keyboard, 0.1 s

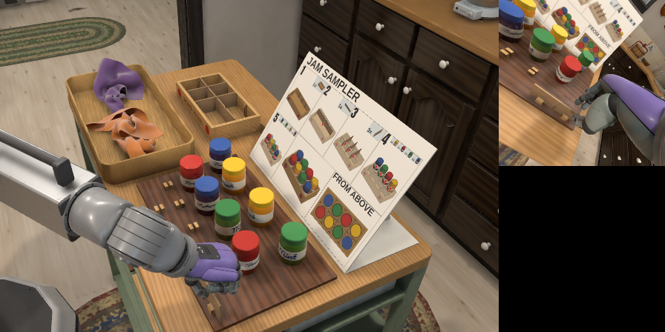R -46 690 517, 0 100 0, 88 0 48, 16, tips 15 32 122, 24 63 123, 6 63 122, -9 32 78, -18 32 70. Base. Camera 769, 1 63 78, 100 -2 0

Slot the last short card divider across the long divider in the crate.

> w1 x1
